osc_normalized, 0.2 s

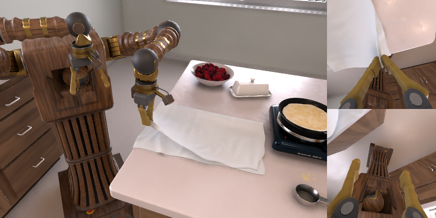R 362 42 1096, 0 0 -100, 0 -100 0, 100. L 537 182 1027, 0 0 -100, 68 -73 0, 2. Camera 1116 -41 1514, -73 35 -58, 43 90 1

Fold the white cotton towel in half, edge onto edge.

[0.000, 0.000, 0.000, 0.000, 0.000, 0.000, -1.00, -0.002, 0.001, 0.010, 0.000, 0.000, 0.000, 0.99]
